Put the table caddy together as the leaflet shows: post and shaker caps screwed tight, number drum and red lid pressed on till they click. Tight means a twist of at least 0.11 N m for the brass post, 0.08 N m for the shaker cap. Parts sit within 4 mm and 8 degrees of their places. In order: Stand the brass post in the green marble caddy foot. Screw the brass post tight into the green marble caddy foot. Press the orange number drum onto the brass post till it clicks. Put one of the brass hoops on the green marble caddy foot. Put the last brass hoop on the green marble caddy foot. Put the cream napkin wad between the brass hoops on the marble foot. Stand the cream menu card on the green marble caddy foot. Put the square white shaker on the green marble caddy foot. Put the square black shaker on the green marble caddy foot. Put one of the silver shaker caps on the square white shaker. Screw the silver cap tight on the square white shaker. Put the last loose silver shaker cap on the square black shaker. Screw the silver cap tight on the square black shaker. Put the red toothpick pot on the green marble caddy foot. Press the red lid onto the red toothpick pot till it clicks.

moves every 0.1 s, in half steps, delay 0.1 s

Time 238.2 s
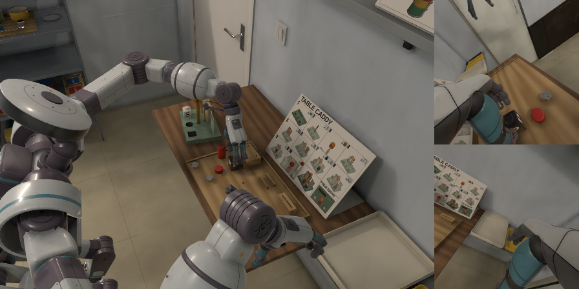C543 R539704368500600500596500527119t521486652i530630654m506630655e448717297 L517768520500600500463500593056t521480653i534404655m509404655e414713602

L501532499
L501518499
hold
hold
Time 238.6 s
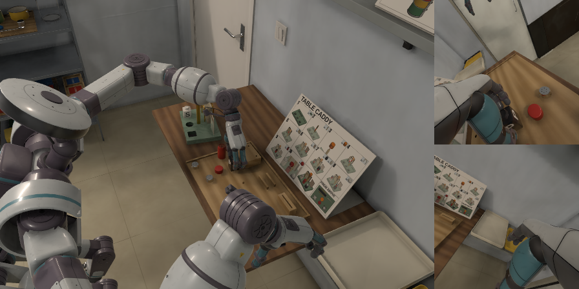C543 R539704368500600500596500527119t521486652i530630654m506630655e448717297 L517773520500600500463500593057t521480653i534404655m509404655e414714601

hold
Lt500496500i500504500m500504500
Lt500495500i500505500m500506500
Lt500495500i500505500
Lt500496500i500505500m500506500
Lt500496500i500505500m500506500
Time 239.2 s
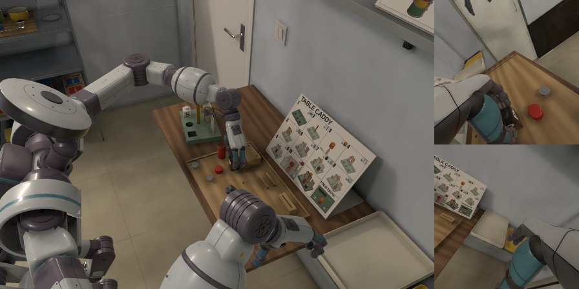C543 R539704368500600500596500527119t521486652i530630654m506630655e448717297 L517773520500600500463500593047t521476653i534408655m509409655e414714601

Lt500496500i500505500m500506500
Lt500496500i500505500m500506500
Lt500496500i500505500m500506500
Lt500501500i500505500m500501500
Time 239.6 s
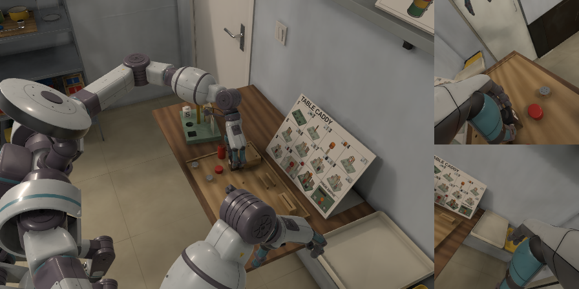C543 R539704368500600500596500527119t521486652i530630654m506630655e448717297 L517773520500600500463500593036t521472653i534416655m509416655e414714601

Li500502500m500500499
Lt500492499i500502499m500505498
Lt501484497i499504498m500508497
Lt502480496i499507498m500509497
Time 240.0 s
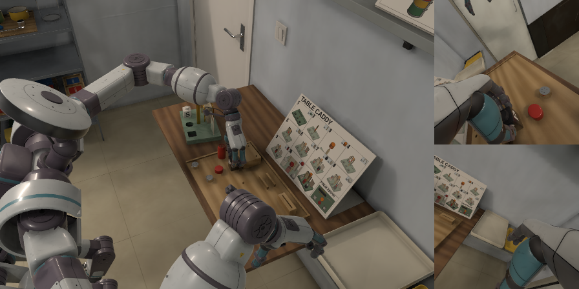C543 R539704368500600500596500527119t521486652i530630654m506630655e448717297 L517773520500600500463500593035t521472653i534418655m509417655e414714601

hold
Lt501483496i499508498m499509497
L499490499
L499474499
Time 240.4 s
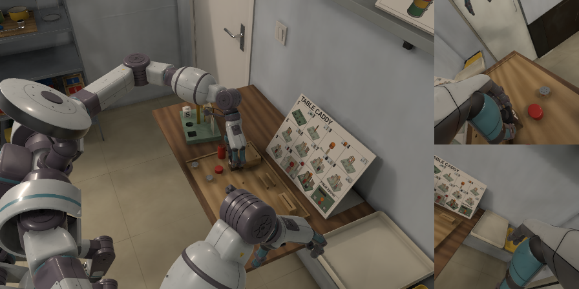C543 R539704368500600500596500527119t521486652i530630654m506630655e448717297 L517773520500600500463500593033t522471653i534418654m509417655e414714601

L496454501500494500500
L490438507500484500500e477466512
L483430517500476500500e468456516
L478432526500470500500
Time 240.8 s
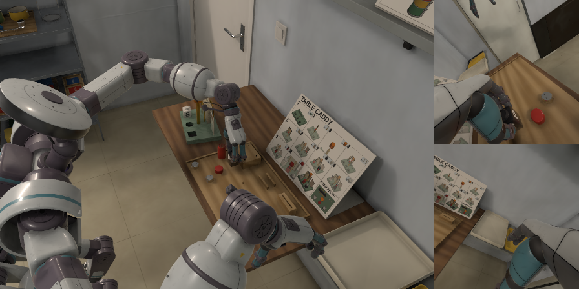C543 R539704368500600500596500527119t521486652i530630654m506630655e448717297 L516762521500600500456500590033t522471653i533418654m509417655e409708604

L472442531499466501500
L466450537499464501500
L461464543500464500500
Re499500499 L457474547500464500500e427480526
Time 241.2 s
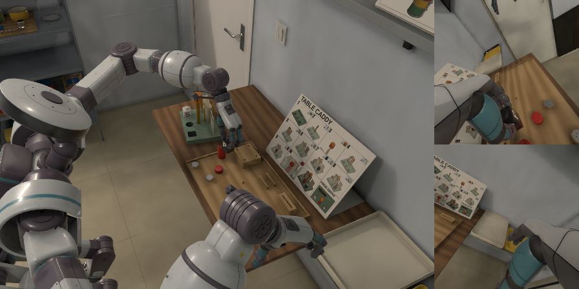C543 R539704368500600500596500527119t521486652i530630654m506630655e448717297 L509750528500600500435500576033t522471653i533418654m509417655e396702609

L455482549500464500500
L452486551500464500500
L451492553500464500500
L451496553501464501500
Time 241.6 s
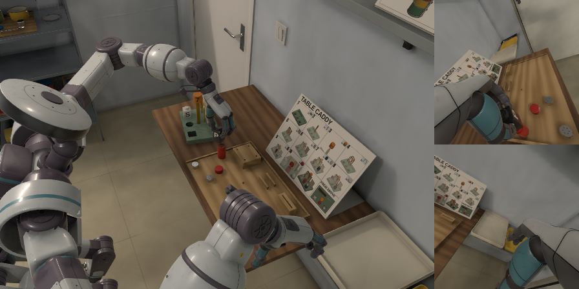C543 R539704368500600500596500527119t521486652i530630654m506630655e448717297 L499747539500600499417500555033t522471653i533418654m509417655e380701614

L451500553501464501500e427502515
L454500553500464500500e429506512
L454504553500464500500e432510509
L453510554501466501500e434512508
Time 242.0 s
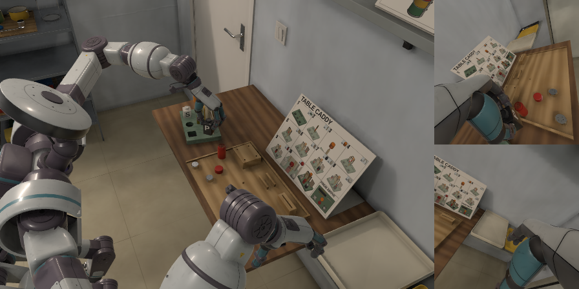C543 R539704368500600500596500527119t521486652i530630654m506630655e448717297 L489747551500600499405500530033t522471653i533418654m509417655e364703617

L454512553501466501500
L455514549501464501500
L457522547501464501500
L461530546503464500500
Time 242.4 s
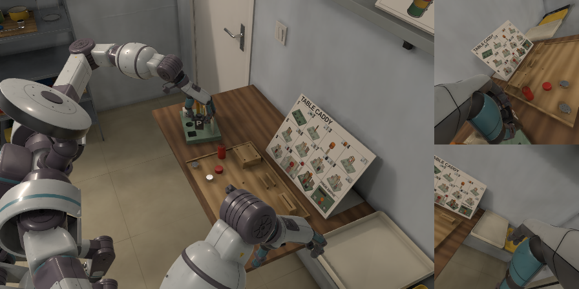C543 R539704368500600500596500527119t521486652i530630654m506630655e448717297 L479750562500600499400500504033t522471653i533418654m509417655e351707618

L465542539503466500500
L472552531500470500500
L480556523500478500500
L487552510501490501500
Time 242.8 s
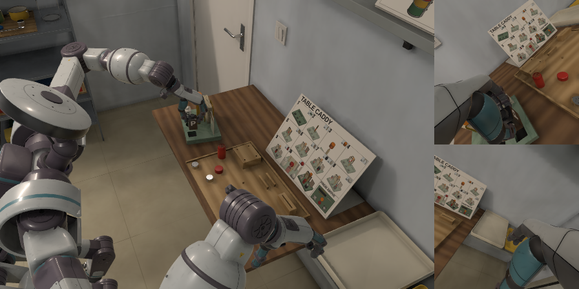C543 R539703368500600500596500527119t521486652i530630654m506630655e448717297 L472759570500600499402500480033t522471653i533418654m509417655e343711618

L494538503501496501500t500483496m500509497
hold
L500502500
hold
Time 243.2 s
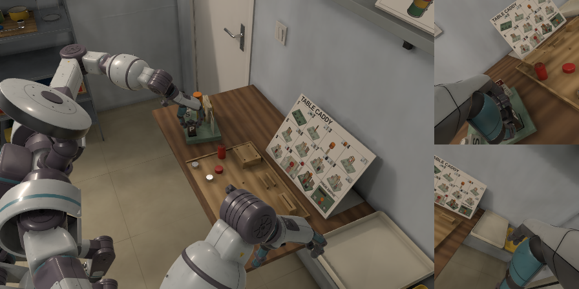C543 R539704368500600500596500527119t521486652i530630654m506630655e448717297 L471766571500600500403500477033t521471653i533418654m509417655e342712618

hold
L500500500
L501504501
L501506501
L503510500
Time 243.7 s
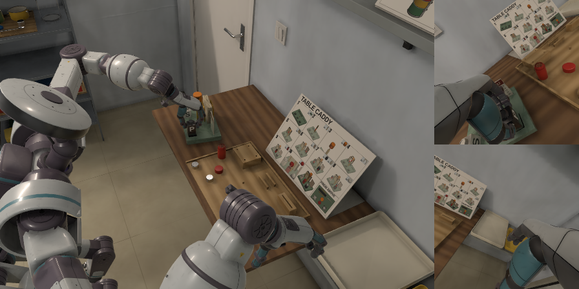C543 R539704368500600500596500527119t521486652i530630654m506630655e448717297 L471767571500600500403500477033t521471653i533418654m509417655e342712618

L503512500
L501512501
L500510503
L499508501
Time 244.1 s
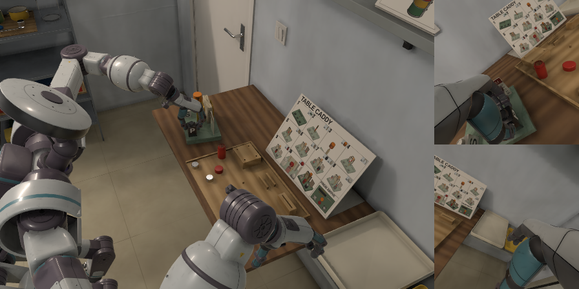C543 R539704368500600500596500527119t521486652i530630654m506630655e448717297 L472769571500600500403500477033t521471653i533418654m509417655e343713618

L500510500
L500510497
L499512499
L500510500
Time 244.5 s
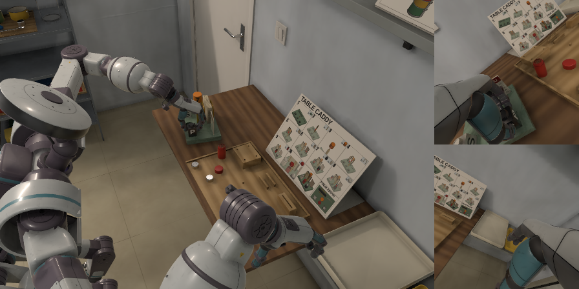C543 R539704368500600500596500527119t521486652i530630654m506630655e448717297 L472771571500600500403500477033t521471653i533418654m509417655e343713618

L500510500
L500506500
hold
hold
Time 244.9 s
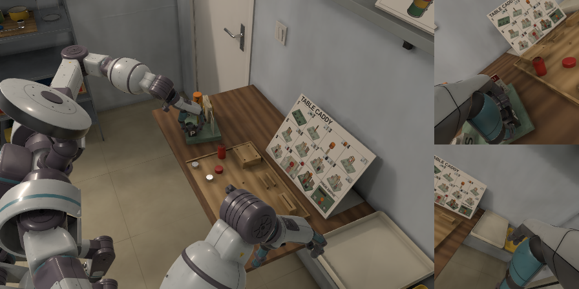C543 R539704368500600500596500527119t521486652i530630654m506630655e448717297 L472773571500600500403500477033t521471653i533418654m509417655e343713618

L500502500t500491498i500504499m500505499
L499502501500502500500t501500500i500501500m500501500
Lt500501500i500499500m500499500
hold
L500500500500498500500t499500500i500499500m500499500
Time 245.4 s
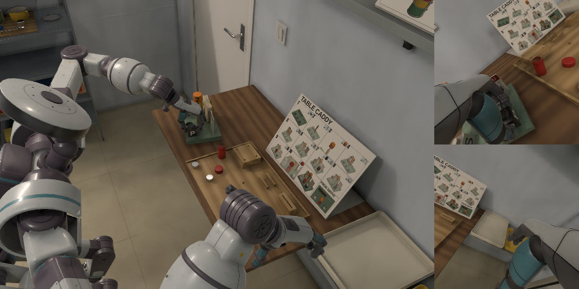C543 R539704368500600500596500527119t521486652i530630654m506630655e448717297 L472773571500600500402500478036t522472653i534417655m509416655e342713618

L501496501t500501500i500499500m500499500
L501478501t500505500i500494500m500495500
L501458501t500506500i500493500m500492500
Re499500499 L503438491t500504500m500494500e506482500
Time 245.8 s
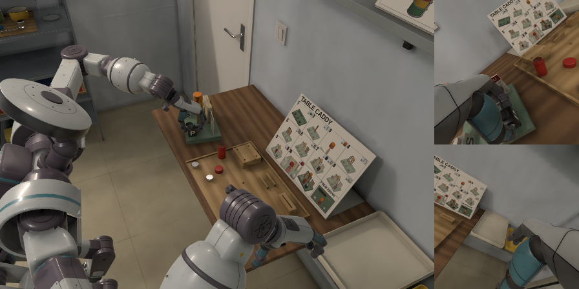C543 R539704368500600500596500527119t521486652i530630654m506630655e448717297 L472770571500600500403500477043t521475653i534412654m509413655e342713618

L505428477500502500500t500499500e520478503
L514434449500506500500t500498500e537476500
L520452422499510501500e559470499
L529470405500512503500
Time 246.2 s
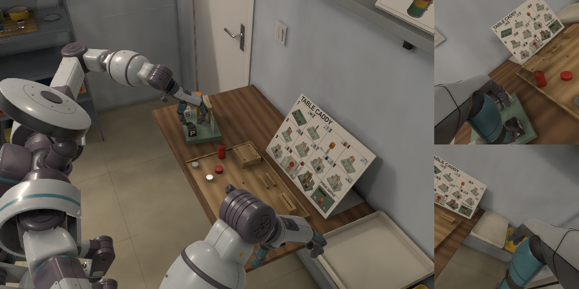C543 R539703368500600500596500527119t521486652i530630654m506630655e448717297 L473756564501600500402501480048t521476653i534409655m509408655e350707618

L533484398501514501500
L533494395500512500500
L531498394499512499500e596474485
L531498394499512499500e597470481
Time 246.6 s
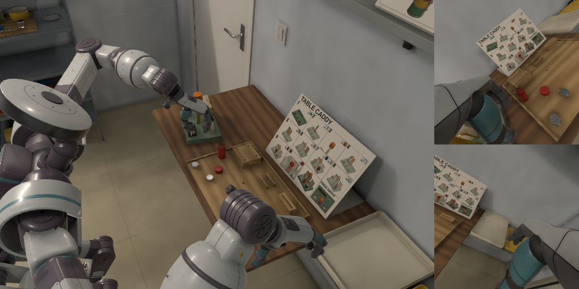C543 R539704368500600500596500527119t521486652i530630654m506630655e448717297 L479753545500600501401500488048t521476653i534409655m509408655e365703617

L530498395500514500500e597468475
L529502394500514500500e597474472
L529510396497512500500e597486466
L527520409497510500500e587494468
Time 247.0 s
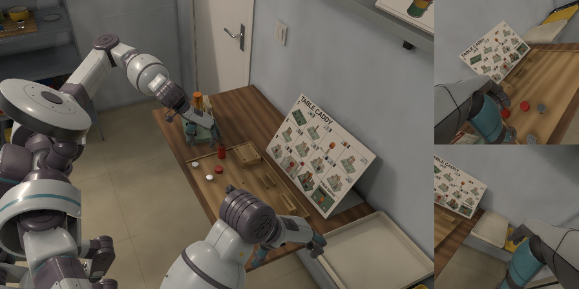C543 R539704368500600500596500527119t521486652i530630654m506630655e448717298 L486753522500600501400500498048t521476653i534409655m509408655e387697612

L520532425499510499500e573504471
L514540449e551512480
L507540473499504499500e528516488
L503528491
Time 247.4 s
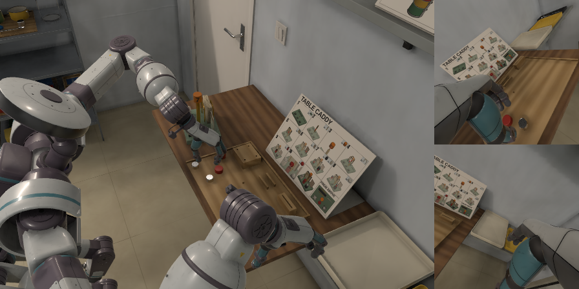C543 R539704368500600500596500527119t521486652i530630654m506630655e448717297 L491760504500600500400500504048t521476653i534409655m509408655e404697605

hold
hold
hold
L501524501
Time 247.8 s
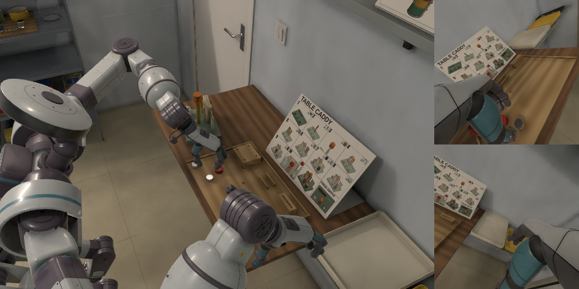C543 R539703368500600500596500527119t521486652i530630654m506630655e448717297 L491762504500600500400500505048t521476653i534409655m509408655e404698605

L504548504
L504564504e508528497
Re499496499 L503566503e508528497
L499556499
